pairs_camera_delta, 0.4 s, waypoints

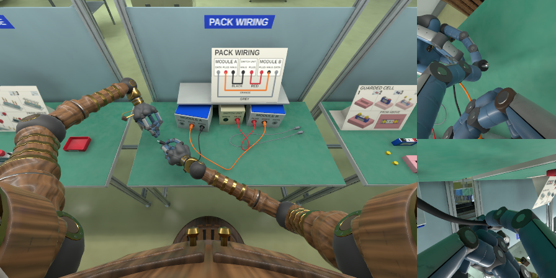R -238 35 890, -67 -38 63, -61 -19 -77, 0, tips 0 34 115, 12 0 178, 0 -8 140, -11 0 178. L -296 -31 886, 42 86 28, -90 43 3, 0, tips 0 -35 114, 24 0 179, -1 8 140, -25 1 179. Base. Head 0 56. Camera 878, 0 -55 -83

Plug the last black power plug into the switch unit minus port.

R: position x=+80 y=-14 z=+1 rotation rx=-7.8 ry=+3.7 rz=+12.7 thumb thumb_x=+0 thumb_y=+0 thumb_z=+7 index index_x=-13 index_y=+0 index_z=-8 middle middle_x=+0 middle_y=-8 middle_z=-13 ring ring_x=+12 ring_y=+0 ring_z=-7 | L: position x=-5 y=-11 z=-7 rotation rx=+11.5 ry=-7.9 rz=-11.3 thumb thumb_x=+0 thumb_y=+0 thumb_z=+7 index index_x=+0 index_y=+0 index_z=+0 middle middle_x=+0 middle_y=+9 middle_z=-13 ring ring_x=+0 ring_y=+0 ring_z=+0 | base forward=+0 left=+0 turn_left=+0.0
